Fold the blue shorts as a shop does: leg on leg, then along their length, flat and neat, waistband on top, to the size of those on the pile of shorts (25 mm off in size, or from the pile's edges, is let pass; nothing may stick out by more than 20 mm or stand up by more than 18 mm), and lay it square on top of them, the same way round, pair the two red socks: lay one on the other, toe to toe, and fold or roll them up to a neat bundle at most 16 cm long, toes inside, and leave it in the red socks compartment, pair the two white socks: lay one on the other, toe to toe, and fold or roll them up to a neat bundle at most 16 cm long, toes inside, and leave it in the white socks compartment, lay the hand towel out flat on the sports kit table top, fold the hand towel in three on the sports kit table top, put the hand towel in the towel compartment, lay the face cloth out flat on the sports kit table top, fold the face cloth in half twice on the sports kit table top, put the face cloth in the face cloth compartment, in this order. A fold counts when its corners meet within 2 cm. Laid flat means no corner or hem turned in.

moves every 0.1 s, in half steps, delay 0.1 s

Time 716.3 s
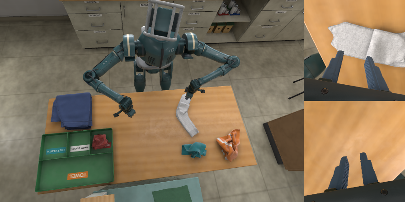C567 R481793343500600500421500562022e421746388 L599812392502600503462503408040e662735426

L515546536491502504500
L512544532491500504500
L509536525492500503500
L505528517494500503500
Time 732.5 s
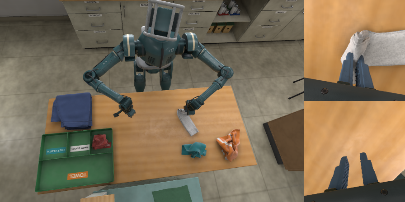C567 R481793343500600500421500562022e421745388 L594812359499599516512517402007e647739402

L503514469515474503500
L503518471517474503500
L504520475517474505500
L506522477515476505500
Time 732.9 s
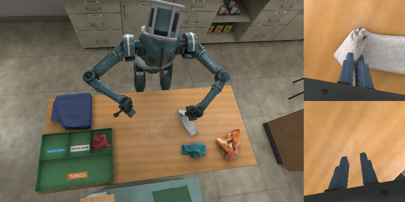C567 R481793343500600500421500562022e421745388 L595815352492596528529529409007e641742397

L506526477513478506500
L502528479511480506500
L501528484511482506500
L500522488509486504500
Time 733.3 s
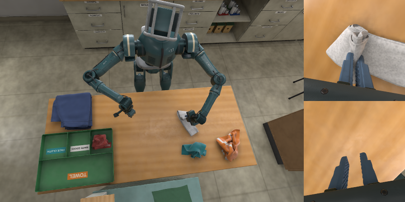C567 R481793343500600500421500562022e421745388 L596820348482592535542540418007e636747394

L501518492507490503500
L501510494504494501500
hold
hold
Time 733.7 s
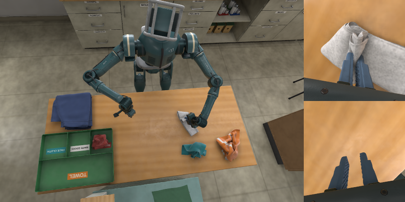C567 R481793343500600500421500562022e421745388 L596824346477589539547545424007e632750392

hold
hold
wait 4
L500500500500500500517
hold
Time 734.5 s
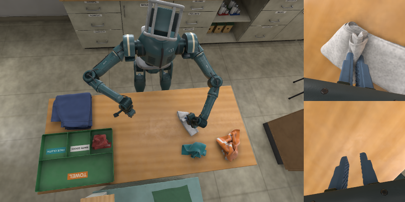C567 R481793343500600500421500562022e421746388 L596824346477589539547545424007e632750392

hold
hold
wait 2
L503496495498498500500
L508490488
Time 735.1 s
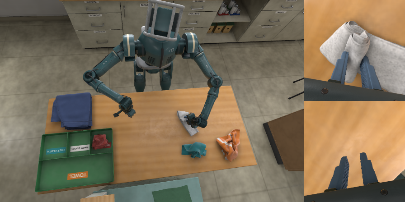C567 R481793343500600500421500562022e421746388 L596824346477589539547545424024e632750392

L513488479496498499500
L512490476493500495500
L515490473491500494500
L517488472489500494500
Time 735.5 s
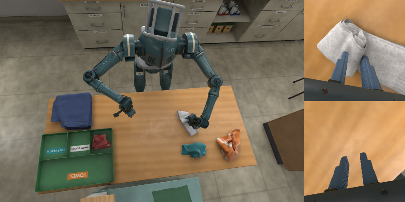C567 R481793343500600500421500562022e421746388 L599822342478591536548542423024e631749391

L520486474489500494500
L520484474488500492500
L520482474488500492500
L520482474486500492500e506476499
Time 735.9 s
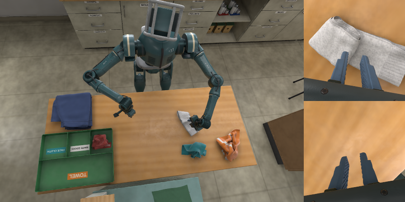C567 R481793343500600500421500562022e421746388 L602819336483594528550533420024e632746391

L518480476486500492500
L516478477486500492500
L511482482491500494500
L508488488493500495500
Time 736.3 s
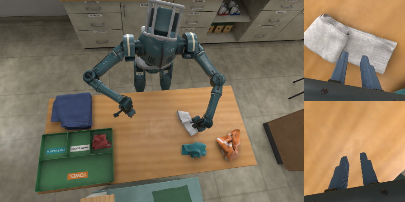C567 R481793343500600500421500562022e421745388 L606815332487597520552524418024e633742391

L503494495
hold
hold
L510502488498500498521
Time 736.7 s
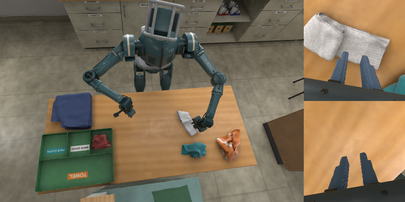C567 R481793343500600500421500562022e421745388 L607813330490598516552519417024e634741391

L520508478495500497500
L525516469495500495500
L524524463493500495500
L520534466495500497500
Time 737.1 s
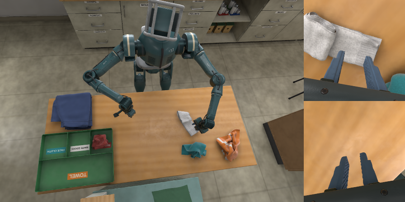C567 R481793343500600500421500562022e421745388 L611814326492599513552516416042e631742390

L517542472
L511540480
L506532487
L501518494
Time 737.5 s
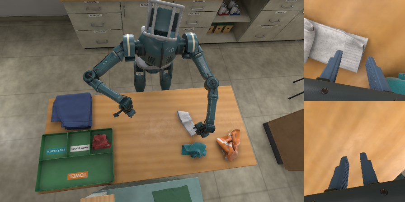C567 R481793343500600500421500562022e421745388 L614821320493599512553514416045e622747386

hold
hold
hold
L498506500500500498497
L496510501
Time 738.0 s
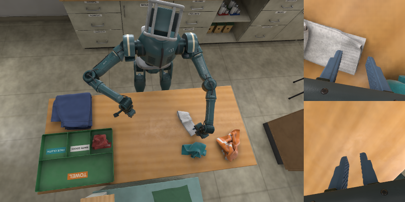C567 R481793343500600500421500562022e421745388 L614824319493599512553513416045e620749385

L494512501
L496512499
L496514501
L494512501
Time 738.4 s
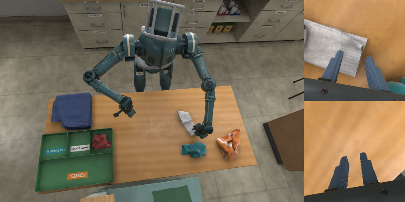C567 R481793343500600500421500562022e421745388 L613827319494599511553513416042e618750385

L496506501
L498502500
hold
hold
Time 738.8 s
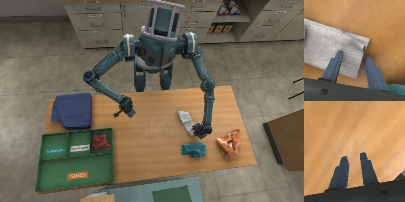C567 R481793343500600500421500562022e421745388 L613828319494599511553513416042e618751385

L500502500
L500504500
L498508500
L498508502
L500508502
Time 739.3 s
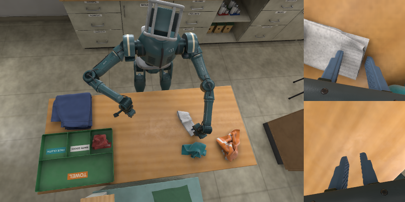C567 R481793343500600500421500562022e421745388 L613829319494599511553513416042e618752385

L500510502
hold
hold
hold
hold
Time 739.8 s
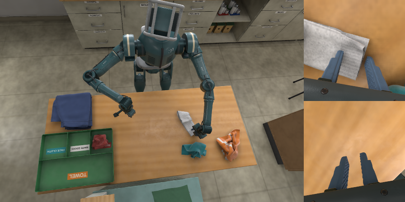C567 R481793343500600500421500562022e421745388 L613829319494599511553512416041e618752385

L499508504502500502460
L495508507
L492508512
L491506516
L492506514
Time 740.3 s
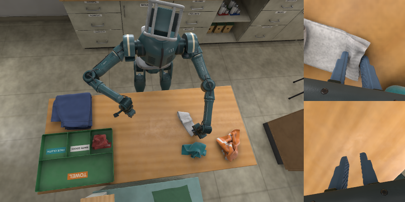C567 R481793343500600500421500562022e421746388 L612830319494599511553512416020e619751385

L496506511
L496508511
L496508511
L496506509
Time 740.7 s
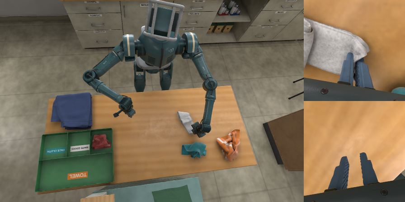C567 R481793343500600500421500562022e421745388 L611829322494599511553513416006e622751387

hold
L501508504
hold
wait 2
L500494502498500498500
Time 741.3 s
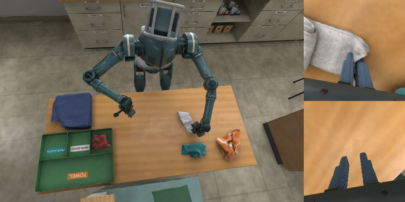C567 R481793343500600500421500562022e421745388 L610829323493599511553513416006e624750387

L499488506495502497500
L497478507493502495500
L497470507493500493500
L496464509491500494500
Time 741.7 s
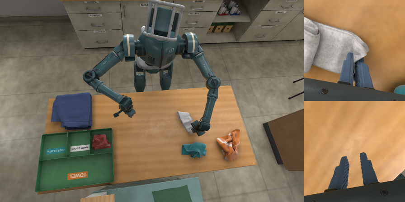C567 R481793343500600500421500562022e421746388 L610827324496600508552509415006e628748389

L495466515491500494500
L491468518489500494500
L489470516491500494500
L488476514493500495500
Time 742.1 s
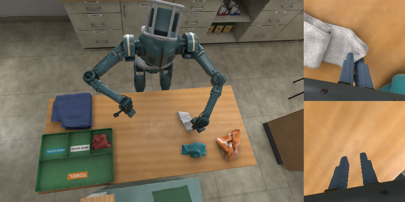C567 R481793343500600500421500562022e421745388 L609820326501600501553500415006e635742393

L492484512495500497500
hold
L500498502
hold
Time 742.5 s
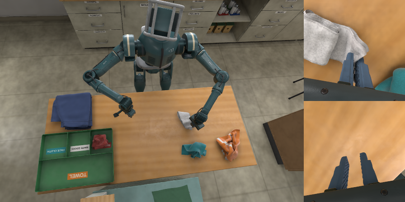C567 R481793343500600500421500562022e421745388 L607816329503600497553496415006e638739395

hold
L495492507493500497500
L493484516486500492500
L490478524479500487500
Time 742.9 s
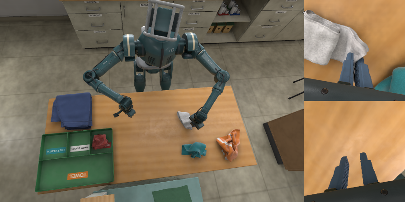C567 R481793343500600500421500562022e421745388 L607816329504600495553494415006e639738395

L487482529477498486500
L481490532475498484500
L477498533472500483500
L479502532472500483500
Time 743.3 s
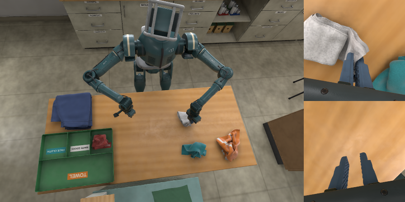C567 R481793343500600500421500562022e421745388 L603812336515596477551472419006e644735400

L482506534472500481500
L482512534470500481500
L483518529470500481500
L486522525470500481500e481524483
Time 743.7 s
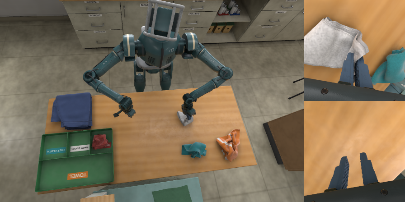C567 R481793343500600500421500562022e421745388 L599813343528586457545449427005e645736400

L486524523471500483500e476526480
L487522519473500485500
L490520514477500486500
L492518512481500487500
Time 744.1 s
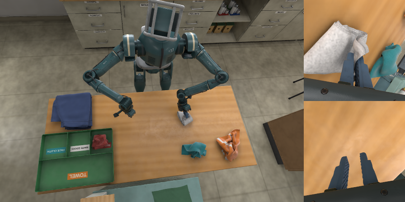C567 R481793343500600500421500562022e421745388 L596818348537571441538430440005e640741397

L495512507486500490500
L499506504491500494500
hold
L500500500500500500500
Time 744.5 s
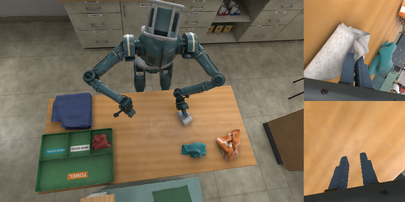C567 R481793343500600500421500562022e421745388 L595820349541563434534423446005e637746394

hold
L500500500
hold
L500500500500500500515
hold
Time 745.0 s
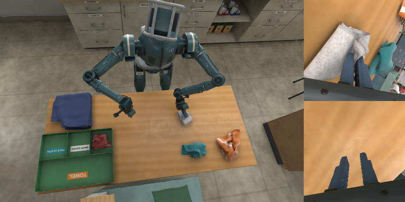C567 R481793343500600500421500562022e421745388 L595820349541564435534423446005e637747394

hold
hold
hold
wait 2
L493498507507500505500
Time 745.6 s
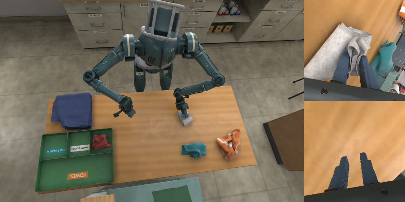C567 R481793343500600500421500562022e421745388 L595820349541564435534423446020e637747394

L488496514516500509500
L485496519523500514500
L486500523525500516500
L486500523528500517500
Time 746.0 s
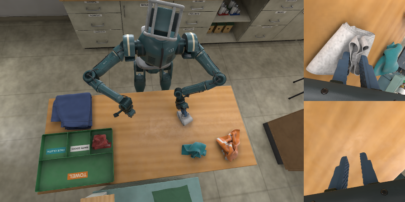C567 R481793343500600500421500562022e421745388 L593820352537572441538431439020e638744395

L486498523529500517500
L484498525530500519500
L482498526528500519500
L487492521528500517500
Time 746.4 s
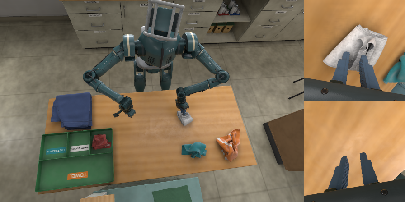C567 R481793343500600500421500562022e421745388 L591819356529585456545447428020e642741398

L491486516525500516500
L496474509523500514500
L499462504521500513500
L500456500521500513500e512470510
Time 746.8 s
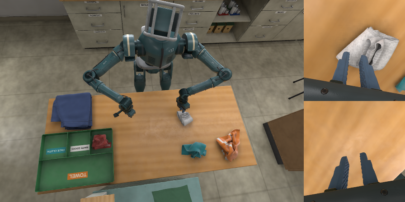C567 R481793343500600500421500562022e421745388 L588816360516596475551470419020e645738401

L502458498521500513500e510472508
L506466489519500513500
L515474479518500511500
L517482472516500511500
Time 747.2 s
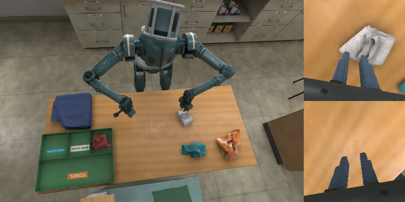C567 R481793343500600500421500562022e421745388 L589808359507599489552487416020e647733403

L515486473514500510500
L516492475512500508500
L512494477509500504500
L508498486
